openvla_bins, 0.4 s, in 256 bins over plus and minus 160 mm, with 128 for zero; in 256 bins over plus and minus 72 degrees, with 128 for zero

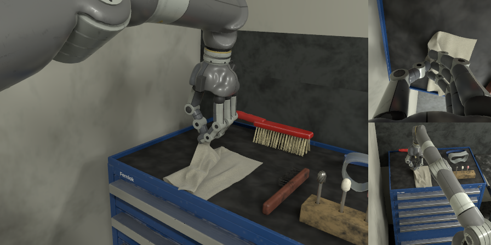R 56 19 818, -9 89 45, 81 33 -49, 0, tips 0 -10 174, 30 5 177, 0 12 178, -30 6 176. Camera 1321, 1 -95 -32

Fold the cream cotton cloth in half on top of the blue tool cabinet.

163 121 121 143 118 134 0 128 128 128 128 128 128 128 128 128 128 128 128
